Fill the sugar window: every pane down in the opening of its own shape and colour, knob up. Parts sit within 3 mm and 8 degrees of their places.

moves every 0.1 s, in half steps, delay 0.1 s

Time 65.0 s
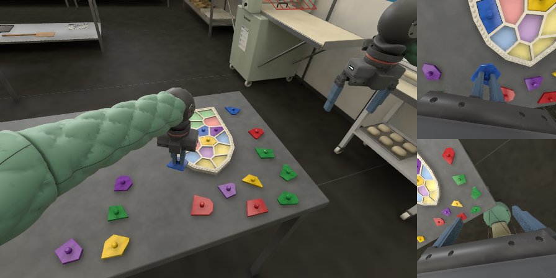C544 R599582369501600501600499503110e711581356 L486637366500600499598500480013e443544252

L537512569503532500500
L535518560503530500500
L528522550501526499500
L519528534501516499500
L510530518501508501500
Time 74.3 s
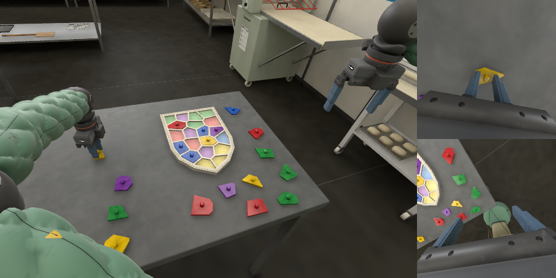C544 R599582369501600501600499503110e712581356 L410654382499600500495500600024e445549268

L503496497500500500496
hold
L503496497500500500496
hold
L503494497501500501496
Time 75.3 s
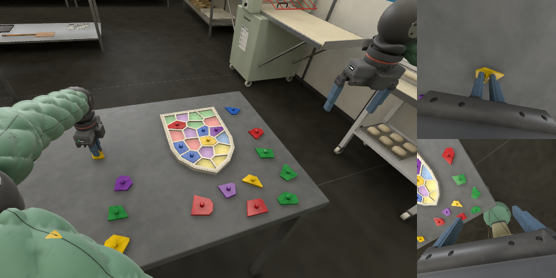C544 R599582369501600501600499503110e712581356 L410654382500600500495500600013e445550268

hold
L506474497
L514456498500504500500
L537442496500512500500
L564448494500522500500e514478501
L585454493500528500500e517474501
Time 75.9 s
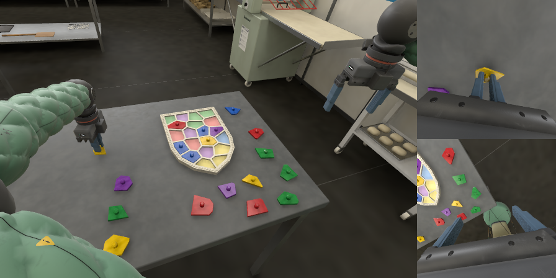C544 R599582369501600501600499503110e712581356 L417645381500600500504500600013e446545264

L594466494500530500500e515480505
L601472496500532500500e512484508
L602478494500534500500e511486509
L601484496500534500500e512488516
L601486498499532499500
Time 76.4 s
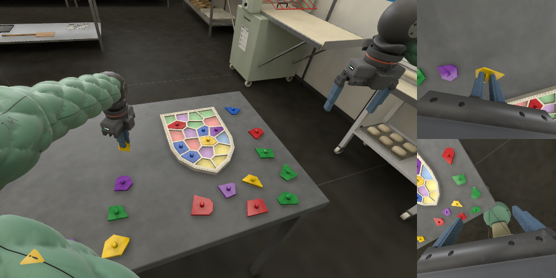C544 R599582369501600501600499503110e712581356 L442639381499600501532500595013e450537261

L601488498499532499500
L598488495500532500500
L597492494500532500500e514492525
L599492494499532499500e518492529
L601494496499532499500e518494535
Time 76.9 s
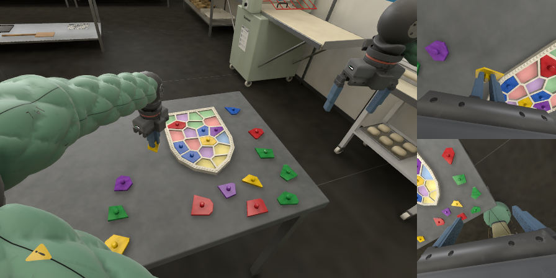C544 R599582369501600501600499503110e711581356 L467637380499600500558501581013e453533263

L599494497501534499500e516496536
L598498498501534499500
L599500497500532500500
L601502496500532500500
L599504494500532500500
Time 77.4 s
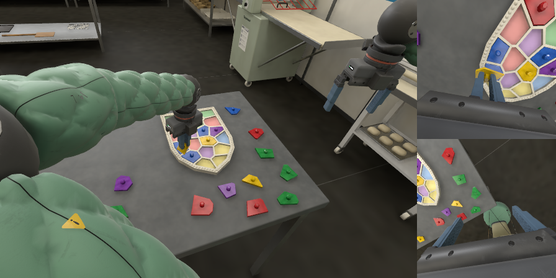C544 R599582369501600501600499503110e711581356 L493638380499600500579501561013e458530269

L598506495500532497500
L596510497499532499500e515516553
L588516496500530500500e503532554
L575522497500526500500
L553526496500518497500
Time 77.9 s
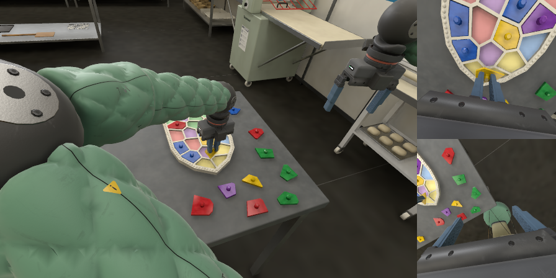C544 R599582369501600501600499503110e711581356 L516642380499600500593501537013e461533278

L534530496501510499500
L517528498501504499500
L507522499
L500510500
hold
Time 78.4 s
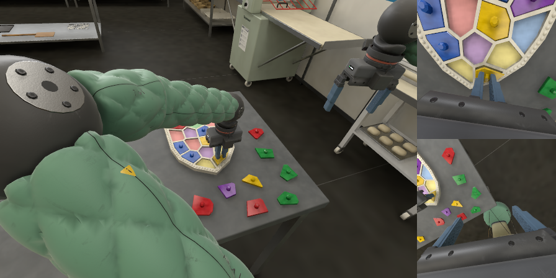C544 R599582369501600501600499503110e711581356 L520649380500600500595500533013e462535283

hold
L503496497
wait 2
L500498497
L499500499
L499502499
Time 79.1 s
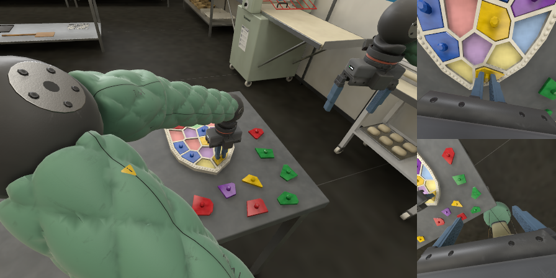C544 R599582369501600501600499503110e711581356 L520650380500600500595500533013e462535283

L500502497
L501502499
L501502499
L501502499
L501502499
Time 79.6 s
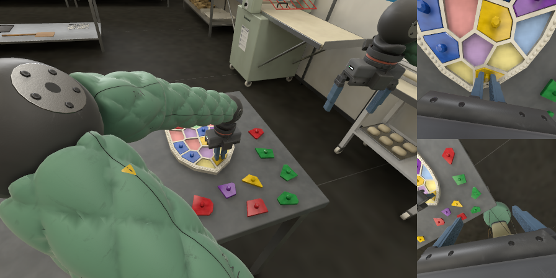C544 R599582369501600501600499503110e711581356 L519651380500600500595500533013e462535284

L503502497
hold
L502500496
L503496497
hold
L501496499
hold
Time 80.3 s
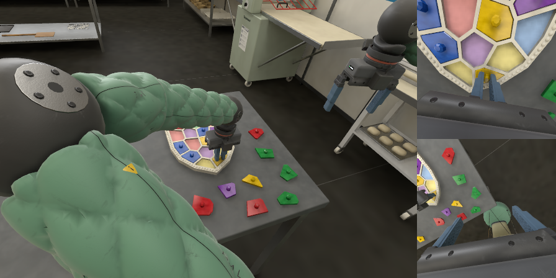C544 R599582369501600501600499503110e711581356 L520652380500600500595500533013e462535284

hold
hold
L503496497500500500519
hold
hold
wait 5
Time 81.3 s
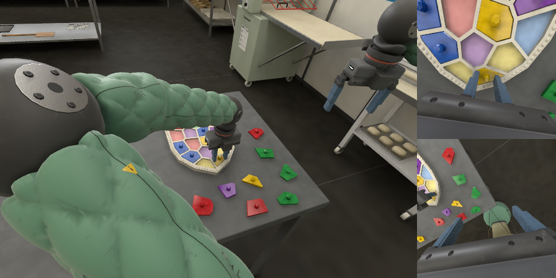C544 R599582369501600501600499503110e711581356 L520652380500600500595500533032e462535284

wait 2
L499478496
L493460490501502501500
L472452472501508501500
L447454453500514500500
L430462439500518500500
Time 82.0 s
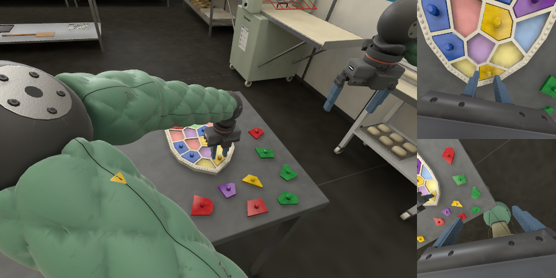C544 R599582369501600501600499503110e711581356 L516645376500600501596500529032e456536274

L424468436499522501500
L423478435499522501500
L423482435499522501500
L422486433499522501500
L422486433499520501500
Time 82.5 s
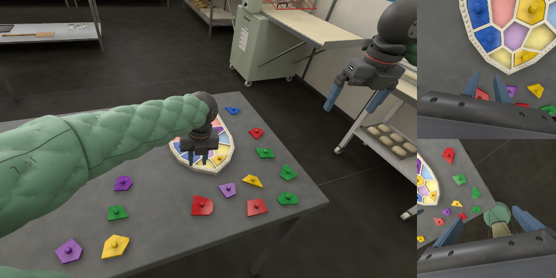C544 R599582369501600501600499503110e711581356 L495639360500600501599500510032e439549248

L428490438499518501500
L437492444499518501500e467560436
L442494450499516501500e480542445
L446494452500516503500e497498449
L445494450500516503500e517452450
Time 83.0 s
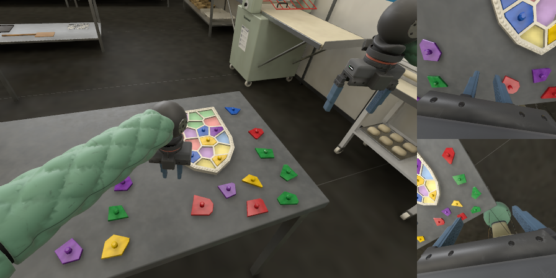C544 R599582369501600501600499503110e712581356 L478638346501600501600499494032e431563228

L442494447499516501500e533422449
L434498438499518501500e527446443
L423500432499520501500e516476434
L417504432500520500500e509494435
L416508433500522500500e510496440
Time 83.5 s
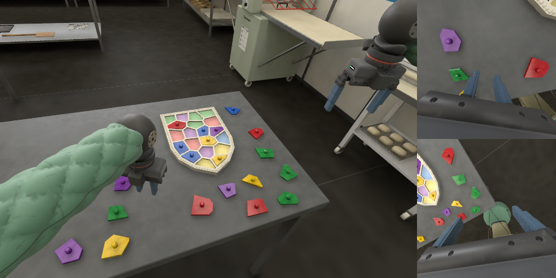C544 R599582369501600501600499503110e711581356 L461638331500600500597500477032e438550208

L419506433500522503500
L422504433500522503500
L424504434499520501500
L423508432499520501500
L423512432499522501500
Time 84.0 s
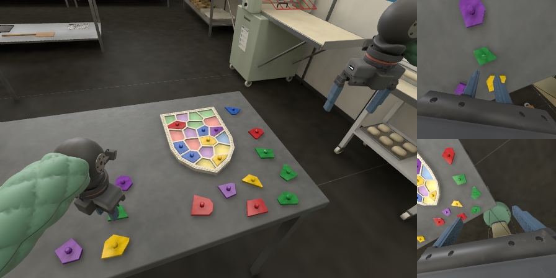C544 R599582369501600501600499503110e712581356 L439641314501600501591500459032e443548191

L426516438499520501500
L438524446500518500500
L455530459501514501500
L473532473500508503500
L488530487499504501500
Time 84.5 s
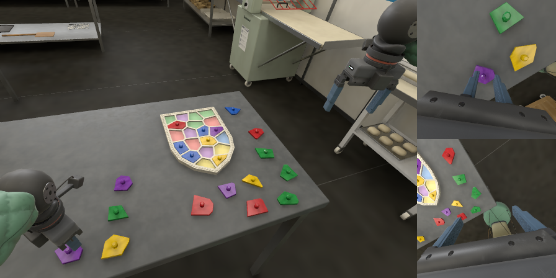C544 R599582369501600501600499503110e712581356 L423648301500600501584500445032e445549183

L496528496
L500520500
L501508499
hold
hold
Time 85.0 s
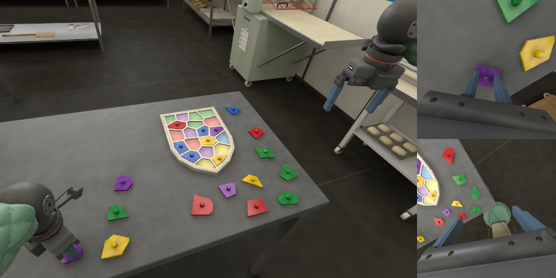C544 R599582369501600501600499503110e712581356 L421654300500600500583500444032e444550184

hold
L503496497500500500496
hold
hold
L501496499501500501496
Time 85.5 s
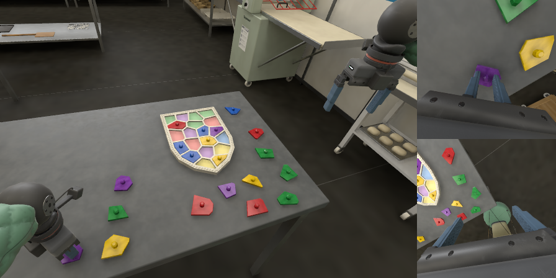C544 R599582369501600501600499503110e712581356 L422653300500600500583500444028e444550184

hold
L501496499500500500496
hold
L501496499500500500496
hold
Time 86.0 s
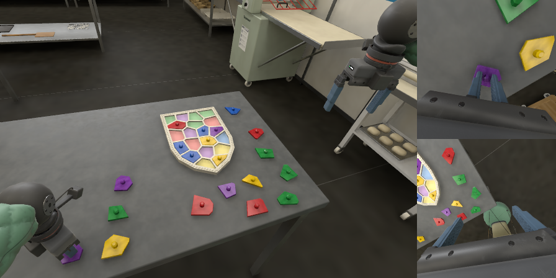C544 R599582369501600501600499503110e712581356 L422653300500600500583500444016e444550184

L503496497500500500496
hold
L503496497500500500496
Le494500514
hold
hold
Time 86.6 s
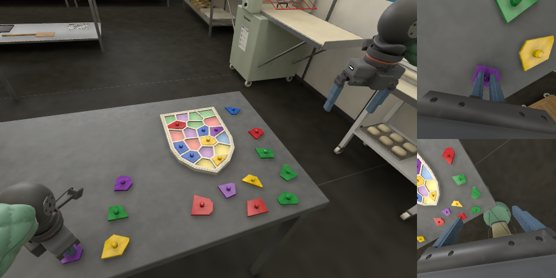C544 R599582369501600501600499503110e712581356 L422653300500600500583500444013e444549184

hold
hold
L503478500500498500500
L505458506500494500500
L516450524501484501500
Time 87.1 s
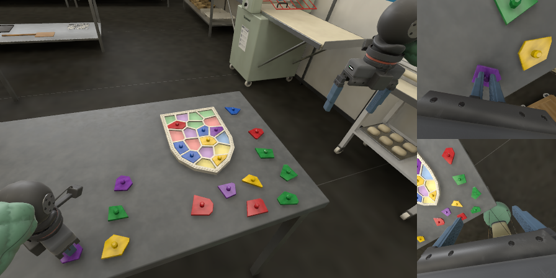C544 R599582369501600501600499503110e712581356 L422650301500600500584500446013e445549184

L529456544501472501500
L537466556500464500500
L538474557500464500500
L538480557501464499500
L539482559501462499500e481508563
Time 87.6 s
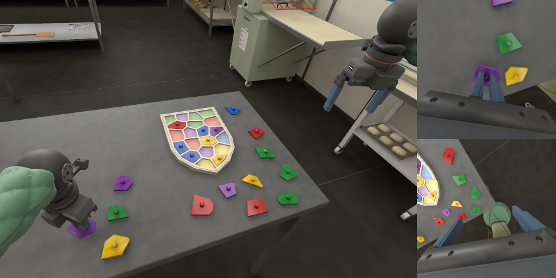C544 R599582369501600501600499503110e712581356 L430642315500600500596500473013e442548194

L538484555500462500500
L538484555500464500500
L537486556503464500500
L537488556503462500500
L537490553500464500500
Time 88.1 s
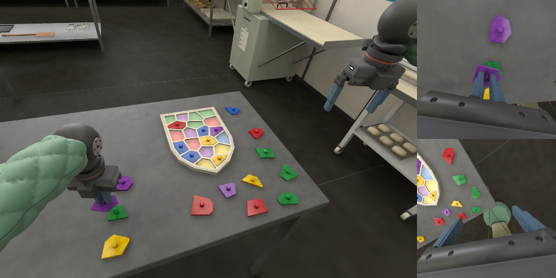C544 R599582369501600501600499503110e711581356 L440639330500600500600500507013e439548207

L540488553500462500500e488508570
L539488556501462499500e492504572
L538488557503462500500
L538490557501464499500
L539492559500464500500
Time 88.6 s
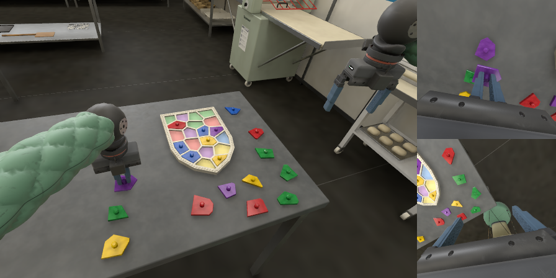C544 R599582369501600501600499503110e712581356 L449637345500600500592500540013e439547223

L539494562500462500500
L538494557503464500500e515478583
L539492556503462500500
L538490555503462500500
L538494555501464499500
